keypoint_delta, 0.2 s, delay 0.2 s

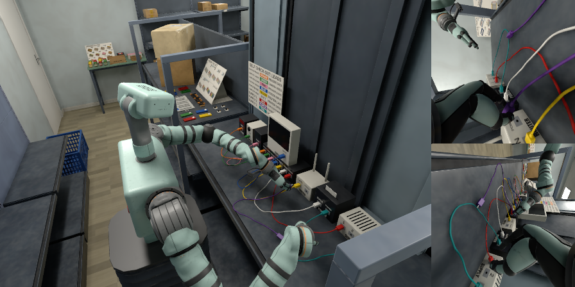R 279 763 582, 68 72 11, -16 0 99, 14, tips 12 20 105, 13 58 105, 5 36 62. L 264 796 877, 65 71 26, -37 0 93, 4, tips 13 -28 104, 14 -51 105, 6 -38 52. Base. Camera 882, -4 53 85, 100 7 0

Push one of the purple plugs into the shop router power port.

R500500500501500495499500504t500500500i500500500m500500500 L533513489504498496501498505t502485494i502515494m500500500 B500500500
